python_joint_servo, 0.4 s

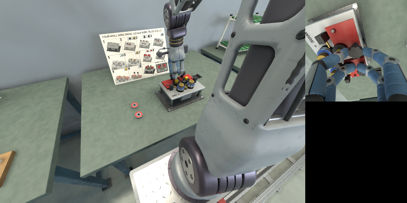R joints 16 7 119 -12 54 6, 709 -156 135, -3 -16 -99, 97 -25 1, 24, tips 18 -20 147, 18 20 147, -18 8 143, -18 -8 143. Torso joints 292. Base. Head -24 48. Camera 316 158 443, 61 -27 -74, -41 -91 0
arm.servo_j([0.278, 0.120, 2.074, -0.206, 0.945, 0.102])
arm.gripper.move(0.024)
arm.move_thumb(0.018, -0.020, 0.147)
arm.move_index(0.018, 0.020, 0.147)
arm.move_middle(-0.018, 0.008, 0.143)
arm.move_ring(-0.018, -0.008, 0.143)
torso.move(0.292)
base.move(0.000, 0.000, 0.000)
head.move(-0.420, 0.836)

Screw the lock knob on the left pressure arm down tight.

arm.servo_j([0.304, 0.167, 2.015, -0.108, 1.090, 1.008])
arm.gripper.move(0.009)
arm.move_thumb(0.019, -0.011, 0.144)
arm.move_index(0.018, 0.009, 0.143)
arm.move_middle(-0.018, 0.010, 0.144)
arm.move_ring(-0.018, -0.010, 0.144)
head.move(-0.423, 0.836)
